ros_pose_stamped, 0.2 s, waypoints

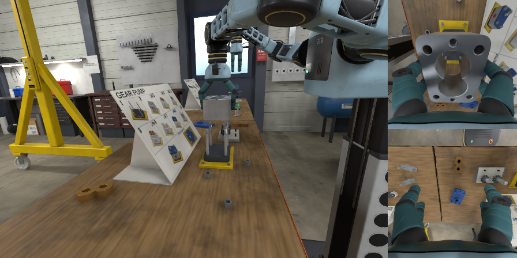R 382 -374 316, 0 0 -100, 0 100 0, 112, tips 19 -66 131, 19 66 131, -19 66 131, -19 -66 131. L 445 102 195, -1 0 -100, 100 -1 -1, 81, tips 21 49 131, 19 -48 132, -19 -47 131, -19 50 131. Base. Camera 395 748 294, 20 -94 -27, -98 -20 -5
right_pose: {position: {x: 0.3815, y: -0.3736, z: 0.3165}, orientation: {x: -0.001, y: -1.000, z: 0.000, w: 0.001}}
right_gripper: {position: 0.1117}
right_thumb: {thumb_x: 0.0186, thumb_y: -0.0659, thumb_z: 0.1311}
right_index: {index_x: 0.0186, index_y: 0.0657, index_z: 0.1312}
right_middle: {middle_x: -0.0186, middle_y: 0.0657, middle_z: 0.1312}
right_ring: {ring_x: -0.0186, ring_y: -0.0657, ring_z: 0.1312}
left_pose: {position: {x: 0.4454, y: 0.1021, z: 0.1950}, orientation: {x: -0.712, y: -0.703, z: 0.001, w: 0.004}}
left_gripper: {position: 0.0811}
left_thumb: {thumb_x: 0.0206, thumb_y: 0.0494, thumb_z: 0.1308}
left_index: {index_x: 0.0186, index_y: -0.0479, index_z: 0.1318}
left_middle: {middle_x: -0.0186, middle_y: -0.0475, middle_z: 0.1310}
left_ring: {ring_x: -0.0186, ring_y: 0.0498, ring_z: 0.1312}
base: {forward: 0.0000, left: 0.0000, turn_left: 0.000}

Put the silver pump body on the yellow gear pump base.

right_pose: {position: {x: 0.3809, y: -0.3732, z: 0.3169}, orientation: {x: -0.001, y: -1.000, z: 0.000, w: 0.000}}
left_pose: {position: {x: 0.4464, y: 0.1019, z: 0.1865}, orientation: {x: -0.712, y: -0.702, z: 0.001, w: 0.002}}
left_gripper: {position: 0.0661}
left_thumb: {thumb_x: 0.0185, thumb_y: 0.0221, thumb_z: 0.1293}
left_index: {index_x: 0.0186, index_y: -0.0053, index_z: 0.1242}
left_middle: {middle_x: -0.0186, middle_y: -0.0021, middle_z: 0.1214}
left_ring: {ring_x: -0.0186, ring_y: 0.0061, ring_z: 0.1238}
base: {forward: 0.0001, left: -0.0001, turn_left: 0.000}
